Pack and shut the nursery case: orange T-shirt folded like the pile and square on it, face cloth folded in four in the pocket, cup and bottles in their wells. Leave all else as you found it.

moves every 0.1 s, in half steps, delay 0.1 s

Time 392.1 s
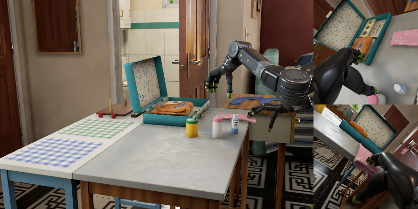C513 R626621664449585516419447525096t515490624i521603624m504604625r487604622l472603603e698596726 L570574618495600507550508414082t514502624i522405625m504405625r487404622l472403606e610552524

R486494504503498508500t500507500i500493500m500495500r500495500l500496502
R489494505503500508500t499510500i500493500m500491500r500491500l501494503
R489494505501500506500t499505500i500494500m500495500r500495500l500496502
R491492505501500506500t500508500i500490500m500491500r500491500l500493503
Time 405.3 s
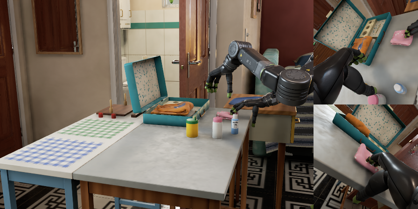C513 R608619671461591513414459530096t515488623i521607624m504607625r487607622l472604602e688592726 L570574618495600507550508414082t514502624i522405625m504405625r487404622l472403606e610552524

Rm500499501
R504502500i499498501
R508502499i499497501r500499501
R512504497
R514504496m500497500r500498501
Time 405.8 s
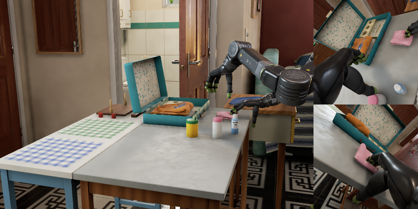C513 R608619671461591513414458530096t515488623i521607624m504608625r488608621l472604602e688593726 L570574618495600507550508414082t514502624i521405625m504405625r487404622l472403606e610552524

R515502494i500497501
R517502494
R519504494i501496501m500497501
R521504494m500497501
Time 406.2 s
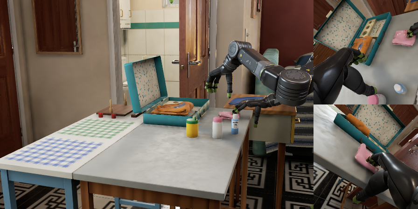C513 R611619669460591513414458530096t515488623i521606624m504608625r488607621l472604602e690594726 L570574618495600507550508414082t514502624i521405625m504405625r487404622l472403606e610552524

R523504493i500495501m500496501
R523502493i500494502
R523504493i500492502
R523504493i500491503m500496501r499498501
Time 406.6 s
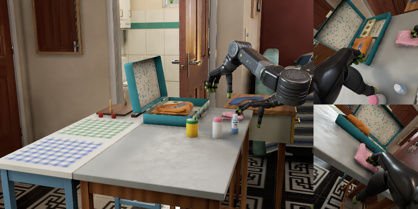C513 R615619668460591513414458530096t515488623i521605624m504607625r488607621l472604602e692595725 L570574618495600507550508414082t514502624i521405625m504405625r487404622l472403606e610552524

R523504491i500491503
R523504491i500490503
R523506491i500490502
R523506493r500499500
